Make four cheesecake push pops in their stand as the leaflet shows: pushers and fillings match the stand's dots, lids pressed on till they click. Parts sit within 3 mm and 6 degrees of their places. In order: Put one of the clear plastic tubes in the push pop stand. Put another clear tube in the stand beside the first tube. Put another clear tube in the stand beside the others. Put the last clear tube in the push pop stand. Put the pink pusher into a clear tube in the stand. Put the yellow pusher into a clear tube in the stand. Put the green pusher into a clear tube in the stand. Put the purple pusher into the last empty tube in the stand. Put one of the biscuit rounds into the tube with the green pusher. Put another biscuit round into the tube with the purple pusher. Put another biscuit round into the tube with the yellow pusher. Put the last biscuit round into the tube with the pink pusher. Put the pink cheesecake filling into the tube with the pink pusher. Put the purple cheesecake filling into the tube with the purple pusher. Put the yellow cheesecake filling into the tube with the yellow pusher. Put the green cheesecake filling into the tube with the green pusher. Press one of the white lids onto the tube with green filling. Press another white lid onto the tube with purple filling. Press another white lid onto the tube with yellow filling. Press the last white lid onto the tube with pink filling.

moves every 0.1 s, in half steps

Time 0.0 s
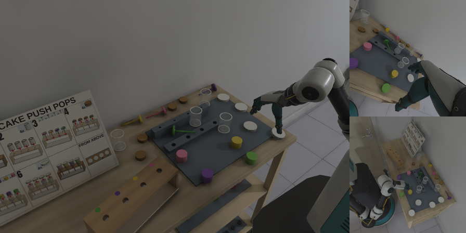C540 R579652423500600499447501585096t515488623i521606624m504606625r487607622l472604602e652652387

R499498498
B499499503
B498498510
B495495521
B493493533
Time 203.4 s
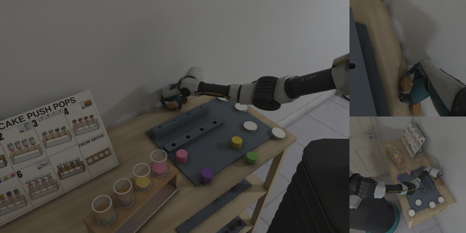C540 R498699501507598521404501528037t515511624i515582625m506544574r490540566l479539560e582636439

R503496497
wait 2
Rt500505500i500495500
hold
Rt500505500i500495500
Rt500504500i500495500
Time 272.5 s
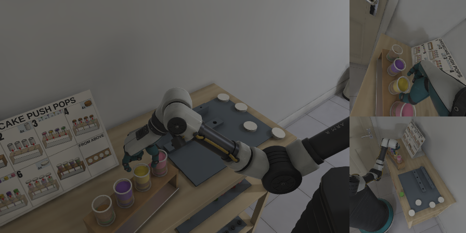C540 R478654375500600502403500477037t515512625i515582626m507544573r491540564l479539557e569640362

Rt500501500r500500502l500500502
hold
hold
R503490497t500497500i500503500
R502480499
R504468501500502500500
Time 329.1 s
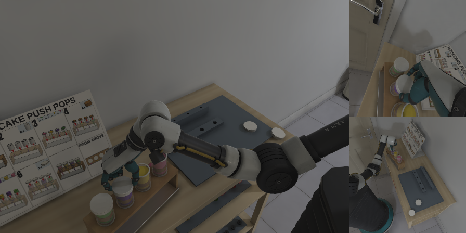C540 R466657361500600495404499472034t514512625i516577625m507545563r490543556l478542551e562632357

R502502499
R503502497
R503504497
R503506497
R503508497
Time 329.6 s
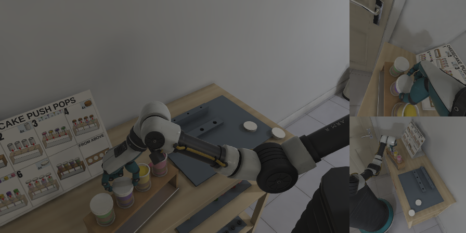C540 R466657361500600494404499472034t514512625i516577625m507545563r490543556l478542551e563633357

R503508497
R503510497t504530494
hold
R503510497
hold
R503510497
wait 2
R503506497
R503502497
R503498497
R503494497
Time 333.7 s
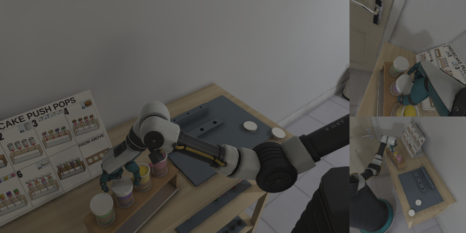C540 R466658361501600494404499472045t515506624i515587625m507543573r490541563l479539558e562632357

Rr500500502l500500502
Rm499500501l500500501
R503494497r500499501
R503486497r500499501
R502474499
R502462499
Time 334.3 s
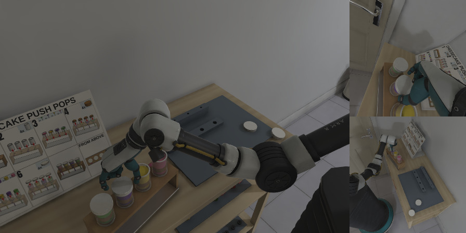C540 R466655361500600494404499472044t515506624i515587625m506543574r490540566l479539560e562632357

R504456501500502500500
R507452504500506500500
R509454511500510500500
R510462515500512500500
R510472517501512498500
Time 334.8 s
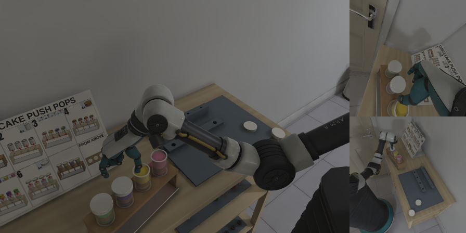C540 R467645364500600494402499478044t515506624i515587625m506543574r490540566l479539560e560630358

R508480515501508498500
R507486510500506500500
R505490505
R504494501
hold
R502496499
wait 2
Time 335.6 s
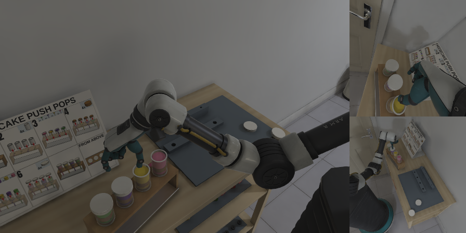C540 R468643366500600494402499482044t515506624i515587625m506543574r490540566l479539560e560630359

hold
B498500495
B491500481
B483501463
B476501450
B475501446
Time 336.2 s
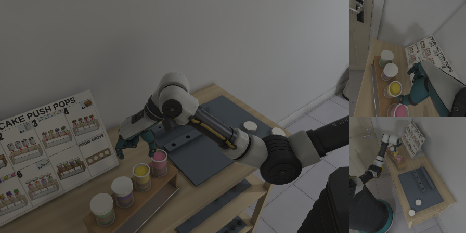C540 R478643379500600494400499491044t515506624i515587625m506543574r490540566l479539560e570631363

B478501454
B486501471
R488504497501500498500
hold
hold
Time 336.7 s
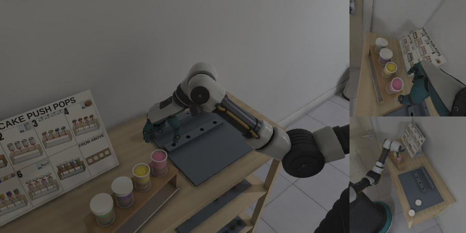C540 R491643391499600494400499500044t515506624i515587625m506543574r490540566l479539560e580630367

hold
hold
hold
hold
hold
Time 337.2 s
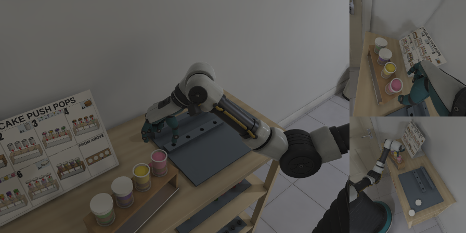C540 R491643391499600494400499500044t515506624i515587625m506543574r490540566l479539560e580630367

hold
hold
hold
R508496502t500494500i500506500
R514500510
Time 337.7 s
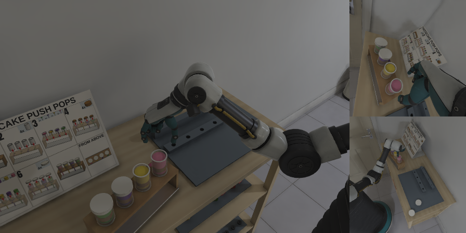C540 R491643391499600494400499500047t515505625i515589626m506543574r490540566l479539560e580630367

R519502520500502500500
R526504526498506499500
R532506534496510499500
R538512540496514501500
R547520547496520501500
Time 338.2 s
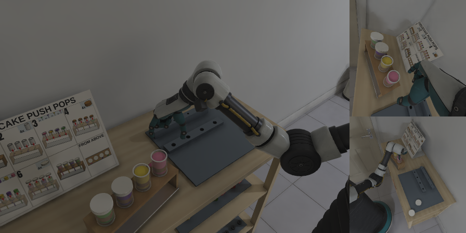C540 R497645399499600492400499506053t515500624i515593626m506543574r490540566l479539560e585635372

R554524553494524500500
R561528557494530500500
R566532560494534500500
R570536560495538503500
R574536563495540503500
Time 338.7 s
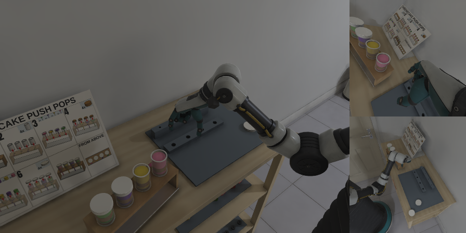C540 R512653413495599488405499531053t515500624i515593626m506543574r490540566l479539560e598646380

R578534564496540505500
R581528565498540506500
R584528563501538504500
R586528564501536502500
R586532562501534502500
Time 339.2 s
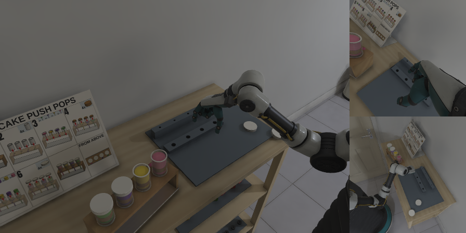C540 R531662429487599490420496560053t515500624i515593626m506543574r490540566l479539560e621654390

R588534563499534502500
R588536563498536499500
R586536562498536499500
R584538561497536497500
R585540560495536496500
